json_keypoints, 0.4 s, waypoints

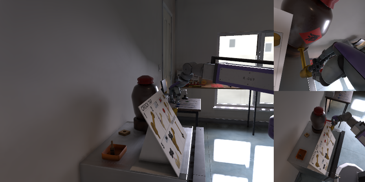R 490 -462 1061, 0 0 -100, 58 -82 0, 24, tips 15 28 122, 21 66 122, 7 68 123, -8 28 64, -16 31 56. Base. Camera 594 729 1324, 10 -98 -16, -99 -10 -2
{"arm": {"points": [490.0, -462.3, 1181.1, 477.5, -444.5, 1061.0, 503.0, -480.5, 1061.1], "thumb": [15.3, 28.1, 121.6], "index": [21.5, 66.2, 122.4], "middle": [7.4, 68.2, 122.6], "ring": [-7.7, 28.2, 64.3], "little": [-16.5, 30.7, 56.3]}, "base": [0.0, 0.0, 0.000]}

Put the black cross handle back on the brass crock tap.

{"arm": {"points": [488.0, -461.8, 1178.5, 480.2, -450.5, 1058.4, 496.7, -473.4, 1058.5], "thumb": [16.6, 47.8, 114.9], "index": [22.2, 57.3, 120.5], "middle": [5.6, 57.1, 118.7], "ring": [-8.0, 28.3, 63.3], "little": [-16.3, 31.0, 57.9]}, "base": [0.3, -0.2, 0.000]}
